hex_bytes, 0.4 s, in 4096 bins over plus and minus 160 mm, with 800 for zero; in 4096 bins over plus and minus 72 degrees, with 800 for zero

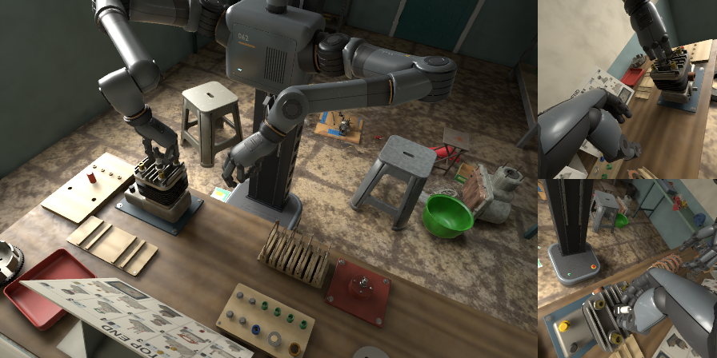R -249 620 652, -28 96 -1, 96 28 4, 21, tips 17 28 124, 25 65 124, 6 66 125, -13 40 66. L -11 590 568, 0 100 0, 87 0 50, 47, tips 17 -15 124, 26 -78 125, 6 -78 125, -13 -40 66. Base. Camera 832, 7 72 69, 100 -9 0

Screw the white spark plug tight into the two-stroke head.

7F97FA802800800800C7E800800800800800800800800800800800800800800800800800800818800800800800800800800800800800800800800800800
